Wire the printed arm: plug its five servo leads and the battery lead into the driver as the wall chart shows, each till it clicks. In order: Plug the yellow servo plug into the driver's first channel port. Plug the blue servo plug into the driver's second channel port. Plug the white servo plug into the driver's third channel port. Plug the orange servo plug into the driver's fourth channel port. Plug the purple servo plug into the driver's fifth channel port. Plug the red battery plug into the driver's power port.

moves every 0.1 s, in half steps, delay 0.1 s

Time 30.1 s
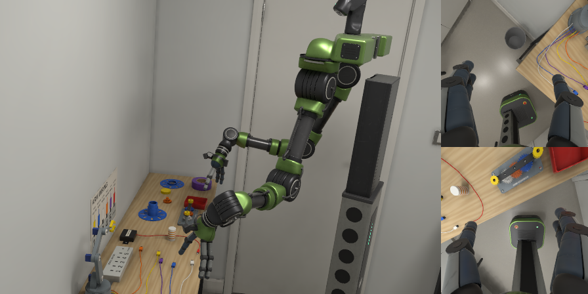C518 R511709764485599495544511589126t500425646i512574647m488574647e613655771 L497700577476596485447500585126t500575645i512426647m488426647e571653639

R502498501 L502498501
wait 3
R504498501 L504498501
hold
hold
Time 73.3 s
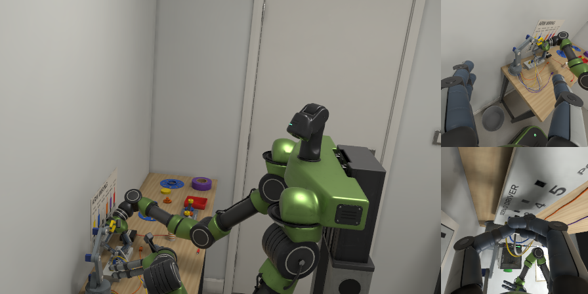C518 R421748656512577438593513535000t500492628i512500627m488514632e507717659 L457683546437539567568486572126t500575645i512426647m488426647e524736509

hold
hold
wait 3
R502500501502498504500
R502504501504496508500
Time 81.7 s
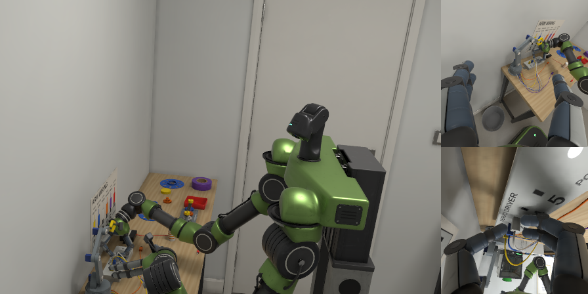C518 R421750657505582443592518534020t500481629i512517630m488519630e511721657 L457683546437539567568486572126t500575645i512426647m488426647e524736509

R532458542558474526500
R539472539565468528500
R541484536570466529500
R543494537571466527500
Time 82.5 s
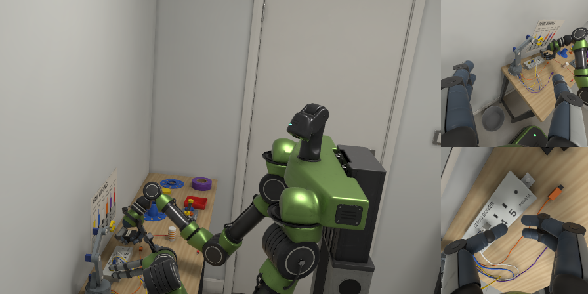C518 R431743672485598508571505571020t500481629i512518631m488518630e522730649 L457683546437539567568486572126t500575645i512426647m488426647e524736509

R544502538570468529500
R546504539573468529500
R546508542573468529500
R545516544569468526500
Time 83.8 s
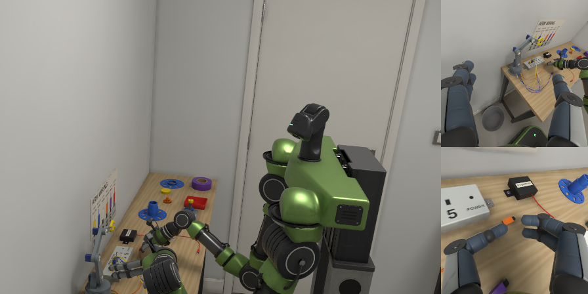C518 R445749689444557560547463580020t500481629i512518631m488518630e556743635 L457683546437539567568486572126t500575645i512426647m488426647e524736509

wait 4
R488508514500504500500t500495500i500504500m500504500
R473516528500508500500
R463528540500508500500i500504500
R461532541500508500500
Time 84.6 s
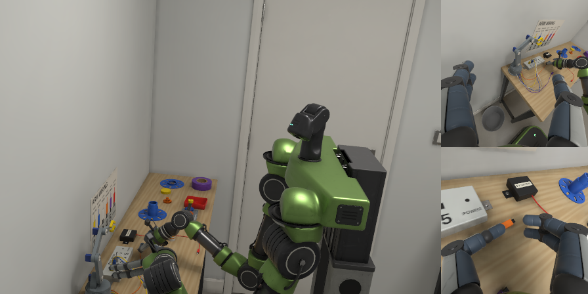C518 R443751691446558561549463579027t500477629i512521631m488521630e555743635 L457683546437539567568486572126t500575645i512426647m488426647e524736509

R472536534
R485532521
R505522511
R522510503
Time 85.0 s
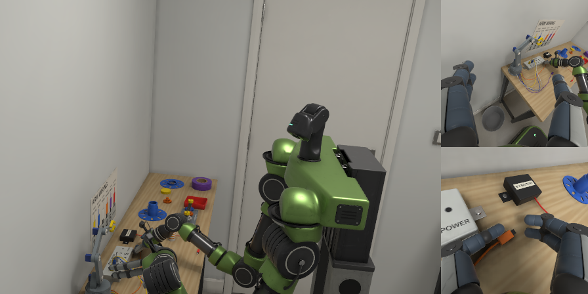C518 R438757697448558563551463577029t500476629i512523631m488522631e550742638 L457683546437539567568486572126t500575645i512426647m488426647e524736509

R532502500
R537500499
R539498500
R540500501
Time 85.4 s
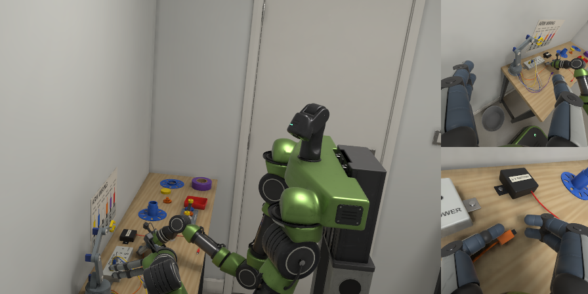C518 R443757697448558563551463577029t500476629i512523631m488522631e553743637 L457683546437539567568486572126t500575645i512426647m488426647e524736509

R540498501
R540500499
R540498499
R537498499502502501500t500504500i500496500m500496500
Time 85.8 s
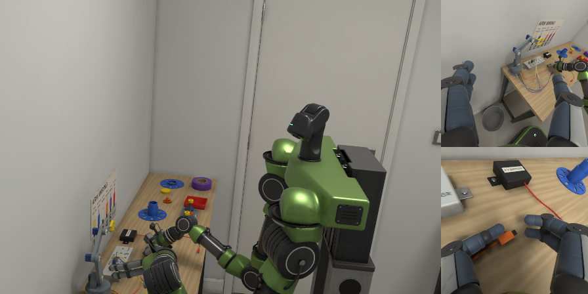C518 R449758697448558563551463577029t500476629i512523631m488522631e558744634 L457683546437539567568486572126t500575645i512426647m488426647e524736509

R523488494502512501500t500503499i500498499m500498499
R508480491500524500500t500509495i500493497m500493497
R499480487500542500500t500515491i500488495m500488495
R496486488500556500500t500516490i500487494m500487494
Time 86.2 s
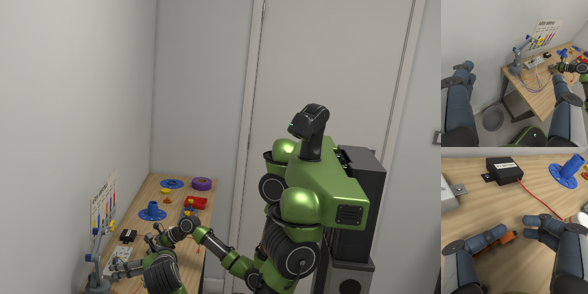C518 R453756696453557567558463573018t500482627i512518629m488518629e562744633 L457683546437539567568486572126t500575645i512426647m488426647e524736509

R496492485500564500500t500498503i500500502m500501502
R496492485500568500500t500490508i500507504m500507504
R496492485501570503500m500508505
R497494486501570503500
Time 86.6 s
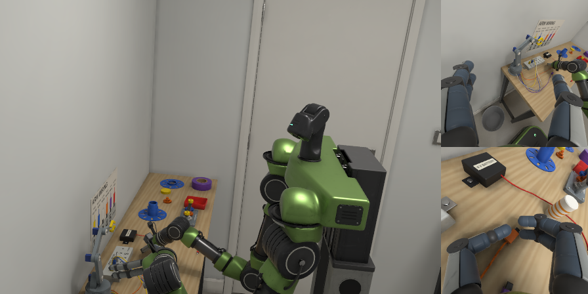C518 R453755694480558579579462547014t500484628i512515629m488515629e556744633 L457683546437539567568486572126t500575645i512426647m488426647e524736509

R497494486502570501500m500502501
R498494489500570500500
R498494489500572500500
R498494489500572500500
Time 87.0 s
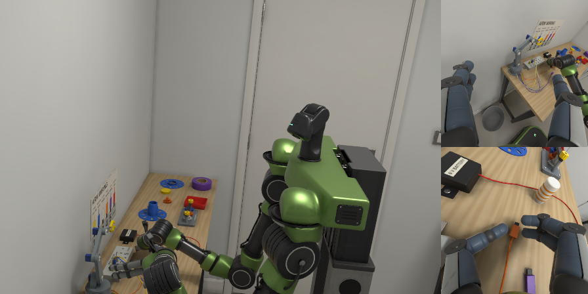C518 R453754693513557581592462512019t500481630i512518630m488518631e544741634 L457683546437539567568486572126t500575645i512426647m488426647e524736509

R497494486502570501500
R499492484502564501500
R499494487501544503500
R502494494499524502500
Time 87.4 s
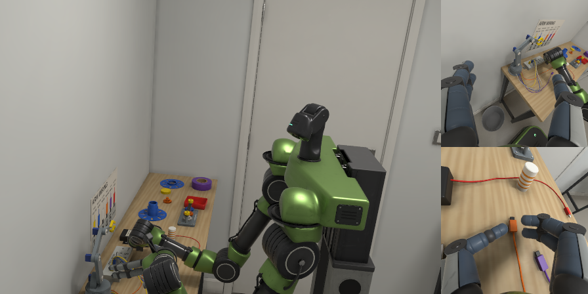C518 R453753690543557570589463476020t500481630i512518630m488518631e529736635 L457683546437539567568486572126t500575645i512426647m488426647e524736509

hold
R502498501500502500500
hold
hold
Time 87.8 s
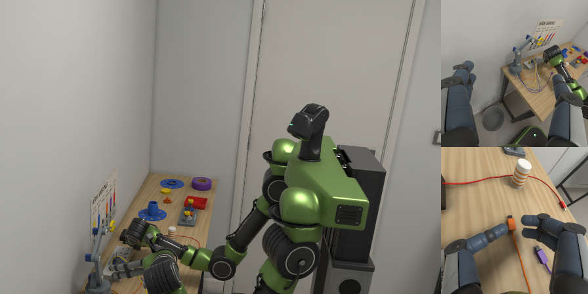C518 R453753690547557567588463470020t500481630i512518630m488518631e525734635 L457683546437539567568486572126t500575645i512426647m488426647e524736509

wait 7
R502500501
hold
hold
R507506505500484500500
R510512510500470500500
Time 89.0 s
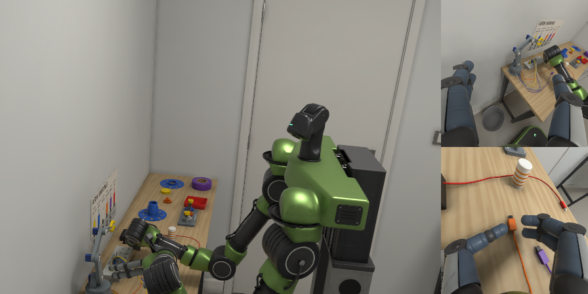C518 R453753690547557567588463470020t500481630i512518630m488518631e525734635 L457683546437539567568486572126t500575645i512426647m488426647e524736509

R514516512500458500500
R512516511500456500500
R510522510500468500500
R508524510t500502500i500498500m500498500
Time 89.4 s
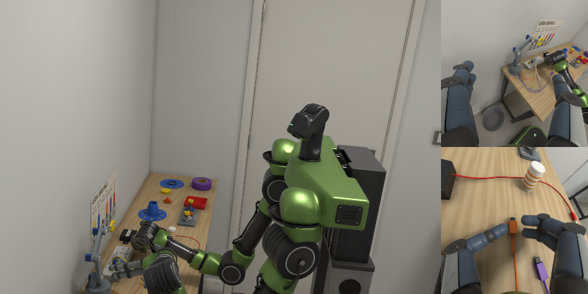C518 R454756692533557575592463488020t500481630i512518630m488518631e534738635 L457683546437539567568486572126t500575645i512426647m488426647e524736509

R504520508t500504498i500498499m500497499
R502514504500498500500t500502500i500498500m500498500
R502508501t500504498i500497499m500497499
R503504499t500499501i500499501m500499500
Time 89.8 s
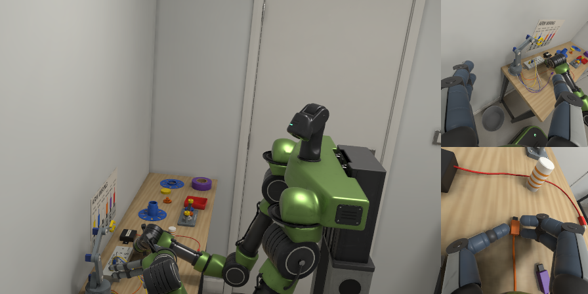C518 R454759693527557577593463495015t500484629i512516630m488516630e538740634 L457683546437539567568486572126t500575645i512426647m488426647e524736509

R503504499
R503504499
Rt500503501i500495500m500496500
hold
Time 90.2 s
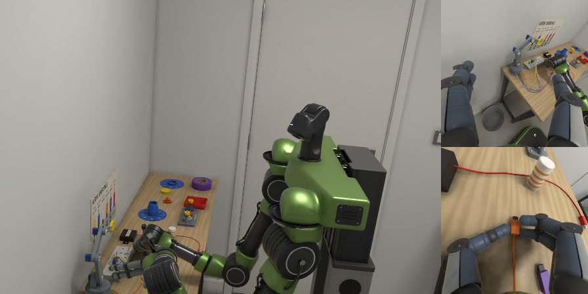C518 R454759693527557578593463495013t500485628i512515631m488515630e539740634 L457683546437539567568486572126t500575645i512426647m488426647e524736509

Rt500504501i500495500m500496500
Rt500498501i500495500m500501500
Ri500495500
Ri500495500
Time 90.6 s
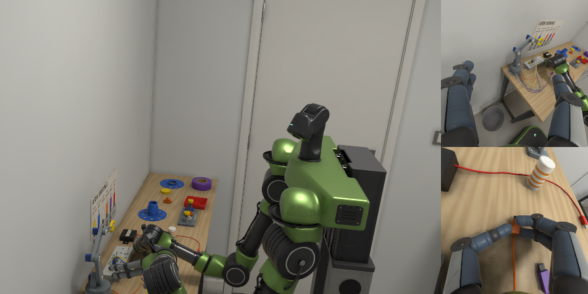C518 R454760693527557577593463495007t500488629i512509631m488514631e539740634 L457683546437539567568486572126t500575645i512426647m488426647e524736509

Rt500503499i500498499m500497499
R502504501t500510494i500494495m500491495
Rt500516489i500490492m500486492
Rt500516488i500489492m500484491
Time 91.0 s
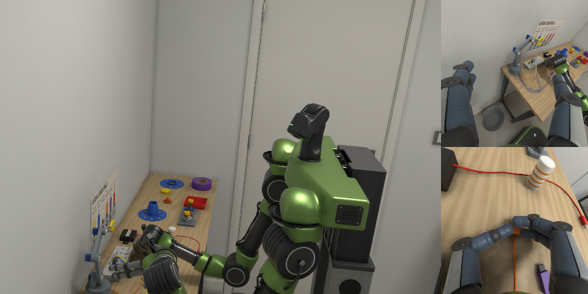C518 R454760693527557577593463495001t500491627i512503628m488514630e539740634 L457683546437539567568486572126t500575645i512426647m488426647e524736509

Rt500514491i500493496m500482491
hold
Ri500495497m500481490
hold
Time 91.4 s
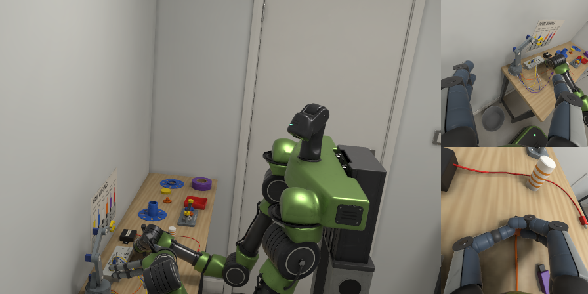C518 R454760693527557577593462495000t500492626i512499626m488515630e539740634 L457683546437539567568486572126t500575645i512426647m488426647e524736509

hold
hold
hold
hold
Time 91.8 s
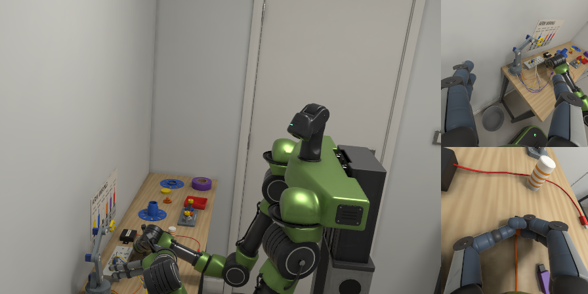C518 R454760693527557577593462495000t500493626i512499626m488515630e539740634 L457683546437539567568486572126t500575645i512426647m488426647e524736509

hold
hold
R503480499497500501500t500512492i500494496m500480489
R503454499492500502500
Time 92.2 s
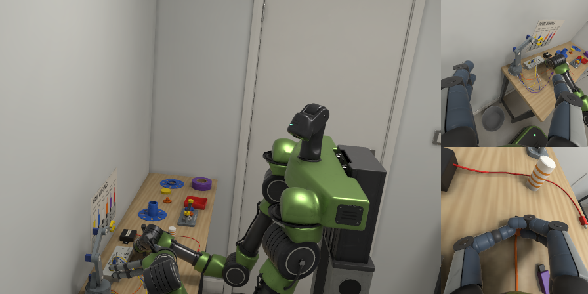C518 R454760693527557577593462495000t500493626i512499626m488515630e539740634 L457683546437539567568486572126t500575645i512426647m488426647e524736509

R497422498471498504500t500511494i500495498m500481490
R489406495449496506500t500508496i500498499m500484491
R475408487431494508500t500510495i500496498m500482490
R463422479421494508500t500512492i500495496m500481489
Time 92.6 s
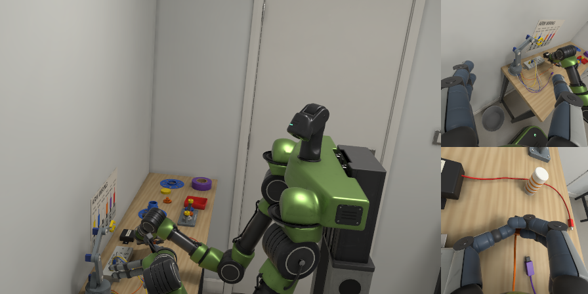C518 R453748692525571566593464503000t500492627i512499627m488514631e534738637 L457683546437539567568486572126t500575645i512426647m488426647e524736509

R450442470417494508500t500513491m500480488
R442460464415492507500i500494496
R437474461415492507500
R436482458414494508500t500513492i500494496
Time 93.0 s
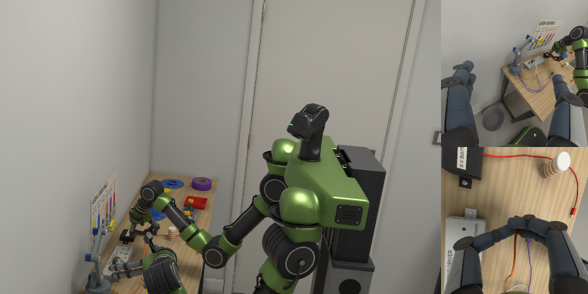C518 R444740686519594527594474522000t500493627i512499626m488514631e520730647 L457683546437539567568486572126t500575645i512426647m488426647e524736509

R436488458414494508500
R436492458414494508500
R435494457413494510500
R436498456415496509500
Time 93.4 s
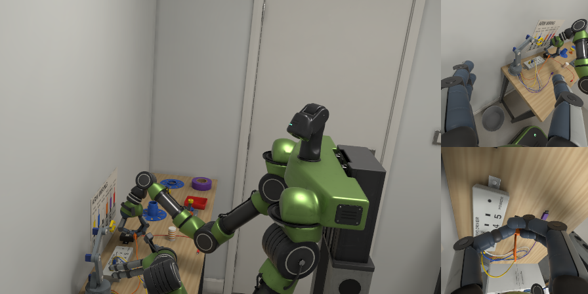C518 R433739678516597481594492534000t500493627i512499626m488514631e511721657 L457683546437539567568486572126t500575645i512426647m488426647e524736509

R439520448423496510500
R446542441437498507500m500479487
R463554445458500505500
R478552455478500504500
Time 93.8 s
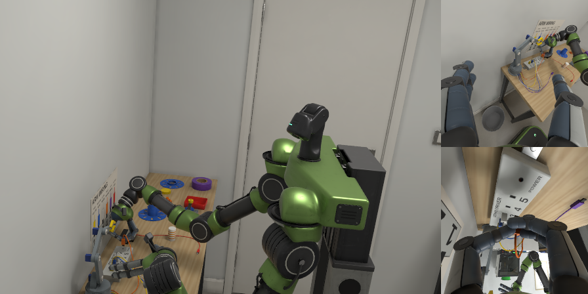C518 R423742669513581444593510536000t500493627i512499626m488514631e507714664 L457683546437539567568486572126t500575645i512426647m488426647e524736509

R491536472
Rt500510495i500496497m500481488
R502506494t500506498i500499499m500484490
Rt500503501i500501501m500486492
